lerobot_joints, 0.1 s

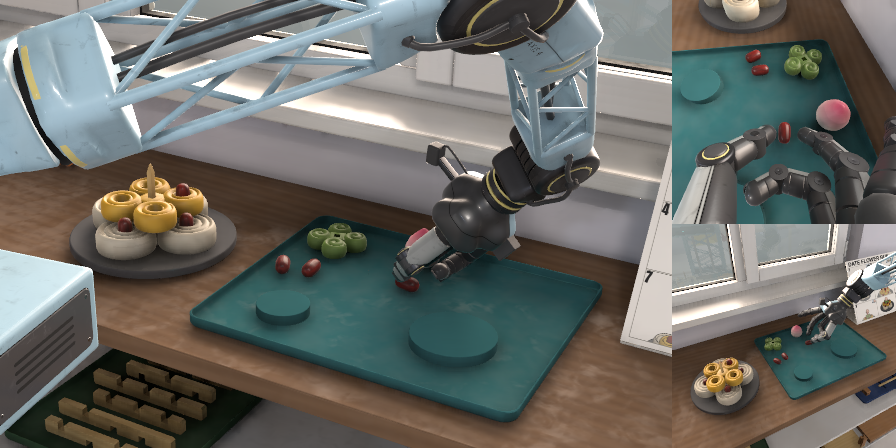R joints 64 68 44 89 -2 46 -17, 723 -255 52, 22 62 -75, 94 -34 0, 28, tips 0 -23 176, 30 125 156, 0 29 178, -30 -25 119. Torso joints 523. Camera -548 -597 716, 85 31 -42, 35 -94 2
{"j1.pos": 63.8, "j2.pos": 67.6, "j3.pos": 44.3, "j4.pos": 88.8, "j5.pos": -2.3, "j6.pos": 46.4, "j7.pos": -16.5, "grip.pos": 19, "thumb_x.pos": 0.0, "thumb_y.pos": -22.7, "thumb_z.pos": 175.7, "index_x.pos": 30.3, "index_y.pos": 124.8, "index_z.pos": 156.4, "middle_x.pos": 0.0, "middle_y.pos": 28.8, "middle_z.pos": 178.3, "ring_x.pos": -30.3, "ring_y.pos": -25.3, "ring_z.pos": 119.0, "t1.pos": 523.0}

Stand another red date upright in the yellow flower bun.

{"j1.pos": 63.8, "j2.pos": 68.2, "j3.pos": 44.4, "j4.pos": 88.7, "j5.pos": -2.8, "j6.pos": 46.1, "j7.pos": -16.4, "grip.pos": 18, "thumb_x.pos": 0.0, "thumb_y.pos": -22.6, "thumb_z.pos": 175.7, "index_x.pos": 30.3, "index_y.pos": 125.2, "index_z.pos": 156.0, "middle_x.pos": 0.0, "middle_y.pos": 29.4, "middle_z.pos": 178.4, "ring_x.pos": -30.3, "ring_y.pos": -25.3, "ring_z.pos": 118.9, "t1.pos": 522.6}
